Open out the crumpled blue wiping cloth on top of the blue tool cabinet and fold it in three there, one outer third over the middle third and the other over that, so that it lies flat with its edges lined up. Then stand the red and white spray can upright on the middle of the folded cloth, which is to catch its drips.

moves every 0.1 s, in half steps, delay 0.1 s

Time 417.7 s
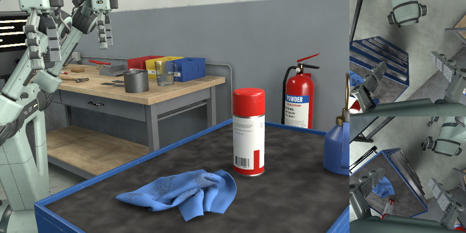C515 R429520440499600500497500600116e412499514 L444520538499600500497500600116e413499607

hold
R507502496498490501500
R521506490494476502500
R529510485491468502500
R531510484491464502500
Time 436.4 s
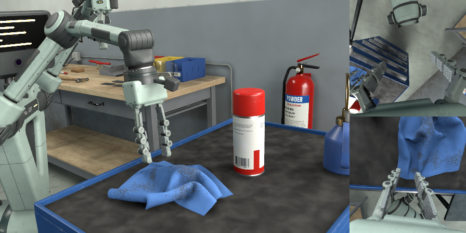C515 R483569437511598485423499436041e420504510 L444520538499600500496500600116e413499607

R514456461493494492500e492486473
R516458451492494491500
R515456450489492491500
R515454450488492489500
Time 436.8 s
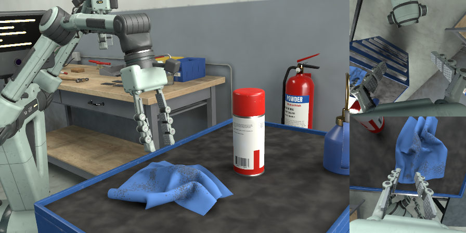C515 R486559427518596480426500433041e419501503 L444520538499600500496500600116e413499607

R517454450491492489500
R516456449491494489500
R515458450489494491500
R514456453489492491500
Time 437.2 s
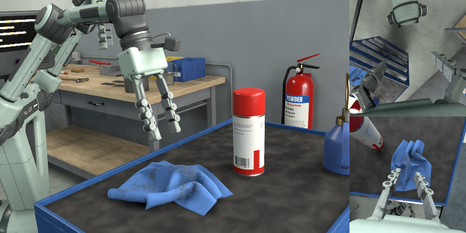C515 R490549416526593474430500429041e418500496 L444520538499600500496500600116e413499607

R514458456489492491500
R509476471
R504492489497500497500
hold
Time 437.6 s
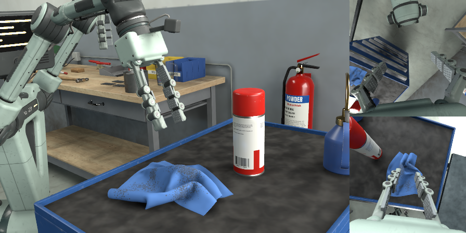C515 R492544410531591471432499427041e418499491 L444520538499600500496500600116e413499607

hold
R494522527504502505500
R489544552511502509500e498500528
R487550562512502514500e499502530
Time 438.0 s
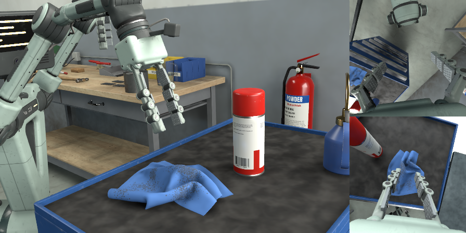C515 R490548415528592474431500427041e418499495 L444520538499600500497500600116e413499607

R486550557512504514500
R486550557513504512500
R488550559513504512500
R486550557512504514500
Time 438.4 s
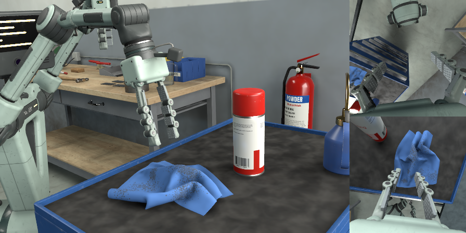C515 R487559428518597482429500429041e419501502 L444520538499600500496500600116e413499607

R488548553511502512500
R493542535507502508500
R497536518
R499532508
